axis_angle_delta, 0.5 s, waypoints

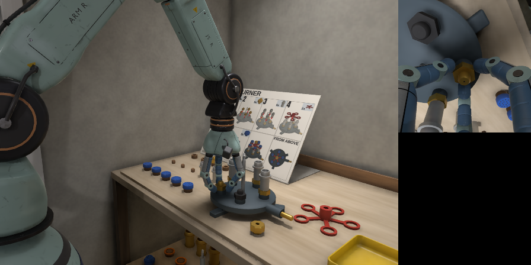R 427 -13 66, -1 0 -100, -41 91 0, 28, tips 0 -22 147, 18 11 146, -19 11 147. Camera -91 -538 379, 63 74 -23, 76 -65 0

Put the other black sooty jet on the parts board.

position: 0.0 -3.3 3.5; rotation: 0.03 0.02 1.00 9.4; gripper: 3.8; thumb: 0.0 -0.5 0.0; index: 0.5 0.3 0.0; middle: -0.5 0.3 0.0
